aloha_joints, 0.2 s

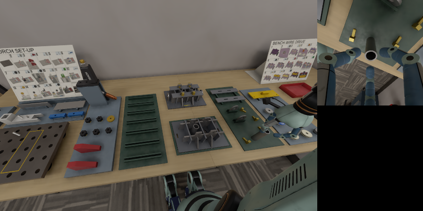R joints 58 2 113 11 59 27, 211 -324 101, -1 0 -100, -1 -100 0, 41, tips 0 -28 146, 24 14 146, -25 15 146. Torso joints 146. Base. Camera 60 199 536, 64 -9 -77, -14 -99 0
[1.012, 0.037, 1.969, 0.188, 1.038, 0.479, 0.29, 0.000, -0.028, 0.146, 0.024, 0.014, 0.146, -0.025, 0.015, 0.146, 0.146, 0.000, 0.000, 0.000]

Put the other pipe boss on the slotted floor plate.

[1.007, 0.056, 1.995, 0.193, 0.991, 0.474, 0.24, 0.000, -0.025, 0.146, 0.022, 0.013, 0.146, -0.022, 0.013, 0.146, 0.146, 0.000, 0.000, 0.000]
